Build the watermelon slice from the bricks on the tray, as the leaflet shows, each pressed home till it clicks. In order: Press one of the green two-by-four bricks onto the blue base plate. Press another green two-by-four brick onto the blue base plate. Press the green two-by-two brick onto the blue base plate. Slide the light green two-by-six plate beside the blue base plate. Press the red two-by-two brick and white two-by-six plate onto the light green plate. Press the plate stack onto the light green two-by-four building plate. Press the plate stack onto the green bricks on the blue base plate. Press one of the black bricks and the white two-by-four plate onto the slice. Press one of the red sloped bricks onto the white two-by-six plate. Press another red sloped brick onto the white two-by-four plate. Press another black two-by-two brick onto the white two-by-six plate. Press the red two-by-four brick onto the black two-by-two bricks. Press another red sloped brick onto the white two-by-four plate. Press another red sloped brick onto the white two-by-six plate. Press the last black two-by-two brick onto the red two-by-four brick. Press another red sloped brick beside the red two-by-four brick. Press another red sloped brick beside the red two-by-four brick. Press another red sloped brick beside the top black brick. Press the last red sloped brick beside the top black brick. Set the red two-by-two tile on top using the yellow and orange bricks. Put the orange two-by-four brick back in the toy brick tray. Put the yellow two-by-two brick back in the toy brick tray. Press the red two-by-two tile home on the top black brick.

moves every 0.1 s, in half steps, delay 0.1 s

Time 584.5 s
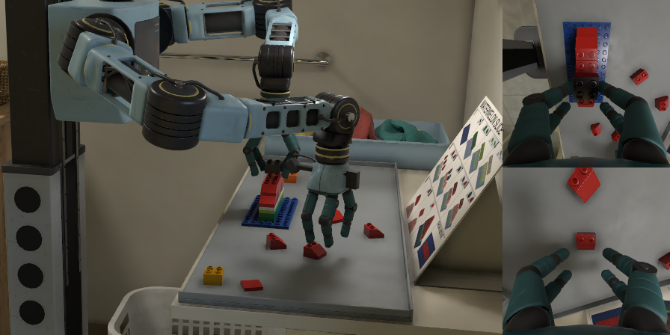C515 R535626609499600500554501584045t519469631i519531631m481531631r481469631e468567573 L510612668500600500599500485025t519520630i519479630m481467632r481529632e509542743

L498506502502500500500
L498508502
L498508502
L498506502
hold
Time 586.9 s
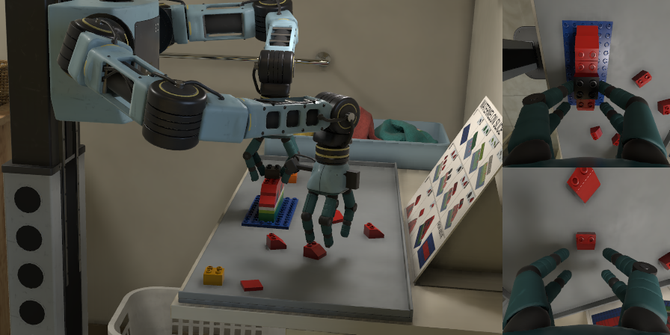C515 R535626609499600500554501584045t519469631i519531631m481531631r481469631e468567573 L510615668499600501599501486025t519520630i519479630m481467632r481529632e509543742

L498504502
L498504502
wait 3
L498504502500500500500
hold
hold
L498506502
L498510502
L498512502
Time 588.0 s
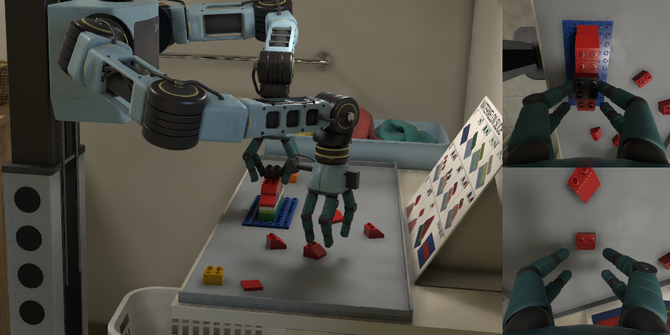C515 R535626609499600500554501584045t519469631i519531631m481531631r481469631e468567573 L510616668500600502599500485025t519520630i519480630m481467632r481529632e510543742

L499514504
L499514504
L499516504
L498518502
hold
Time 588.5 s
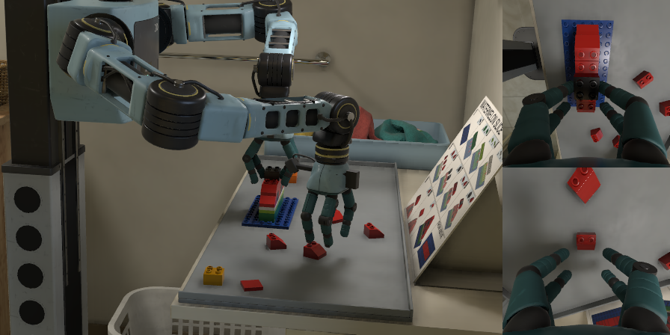C515 R535626609499600500554501584045t519469631i519531631m481531631r481469631e468567573 L510616668500600502599500485025t519520630i519480630m481467632r481529632e510544742

L500518502
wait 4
L499512504t500487496i500523491m500495500r500506500
L499508504t500501500i500501500m500501500r500501500
L498504502t500502500i500498500m500498500r500502500
L498500502t500504500i500496500m500497500r500502500
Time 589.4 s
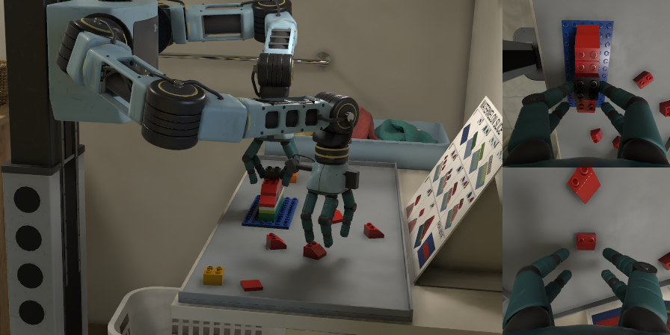C515 R535626609499600500554501584045t519469631i519531631m481531631r481469631e469567573 L510617668500600502599500485026t519521630i519479630m481466632r481532632e510544741

Lt500512500i500488500m500492499r500507499
Lt500513500i500487500m500496499r500504499
L496496503t500509500i500490500m500501499r500502499
L498494502m500504499r500499499
L498484502e500486498
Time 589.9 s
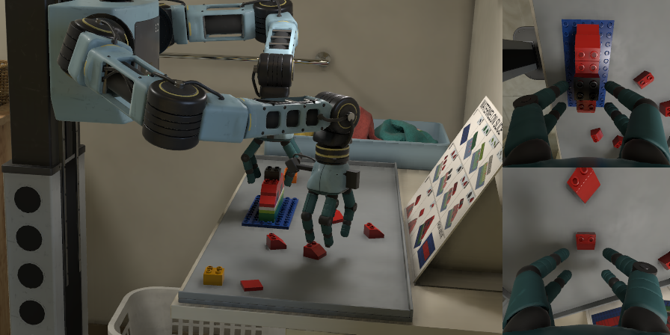C515 R535626609499600500554501584045t519469631i519531631m481531631r481469631e468567572 L510617668500600501599501485052t519534630i519467631m481462632r481536632e510544742

L498472502t500500501i500500501
L498458502
L498452502
L498462502
L498478502
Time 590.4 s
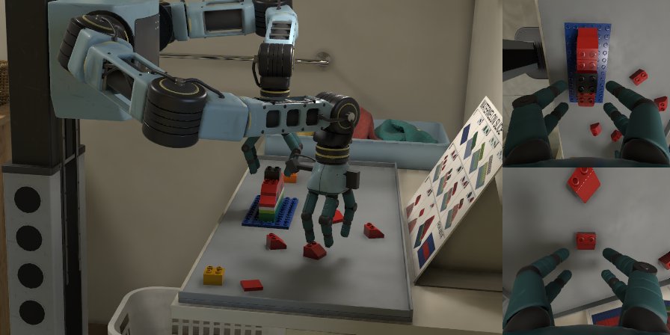C515 R535626609499600500554501584045t519469631i519531631m481531631r481469631e468566573 L510611668500600501599500485053t519535631i519465631m481465631r481535631e509540742

hold
hold
hold
L502500502500508500500t500497499i500503499m500504500r500496500
L508498501500518500500t500493499i500511498m500510499r500489499
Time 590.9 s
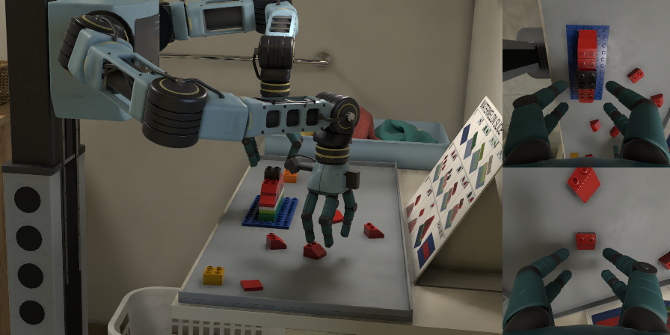C515 R535626609499600500554501584045t519469631i519531631m481531631r481469631e468566573 L510608668500600501599501485053t519534631i519465632m481465631r481535631e509539743

L514498502500530500500t500497500i500503500m500504500r500497500
L520496501500540500500t500491499i500513498m500513498r500487498
L524496501500546500500t500501501i500497501m500498501r500503501
L526496501498550500500t500502500
L524498501498550500500i500494501m500494501r500506501
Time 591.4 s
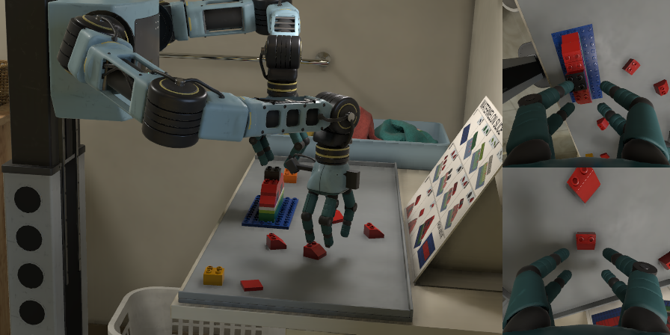C515 R535626609499600500554501584045t519469631i519531631m481531631r481469631e468566573 L514607668499600501592501461038t519528631i519474631m481474630r481526631e509540743

L525498503498550500500
L523500503500550500500
L521502503500550500500
L518504502500550500500
L518506502500548500500
